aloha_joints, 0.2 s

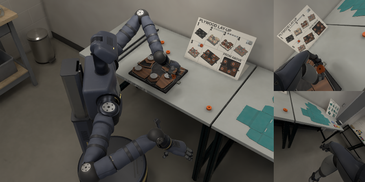R joints 83 107 -68 131 -95 67 -153, 381 -419 155, 0 0 -100, 100 0 0, 96, tips 15 -12 123, 21 106 124, 4 106 125, -13 107 122, -28 104 102. L joints 122 40 -119 128 70 -84 116, 472 174 113, 0 -1 -100, -88 -48 0, 24, tips 15 -25 124, 24 -64 126, 6 -65 125, -10 -43 56, -22 -42 51. Torso joints 625. Base. Camera 182 -1124 1351, 3 69 -72, 100 -8 -4
[2.129, 0.699, -2.071, 2.233, 1.230, -1.471, 2.024, 0.25, 0.015, -0.025, 0.124, 0.024, -0.064, 0.126, 0.006, -0.065, 0.125, -0.010, -0.043, 0.056, -0.022, -0.042, 0.051, 1.443, 1.866, -1.185, 2.282, -1.652, 1.162, -2.667, 1.00, 0.015, -0.012, 0.123, 0.021, 0.106, 0.124, 0.004, 0.106, 0.125, -0.013, 0.107, 0.122, -0.028, 0.104, 0.102, 0.625, 0.000, 0.000, 0.000]

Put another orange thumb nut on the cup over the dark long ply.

[2.127, 0.647, -2.082, 2.167, 1.377, -1.641, 2.310, 0.10, 0.017, -0.043, 0.119, 0.022, -0.053, 0.123, 0.006, -0.058, 0.122, -0.010, -0.044, 0.056, -0.022, -0.042, 0.051, 1.444, 1.866, -1.182, 2.281, -1.649, 1.165, -2.667, 1.00, 0.015, -0.012, 0.123, 0.021, 0.106, 0.124, 0.004, 0.106, 0.125, -0.013, 0.107, 0.122, -0.028, 0.104, 0.102, 0.624, 0.000, 0.000, 0.000]
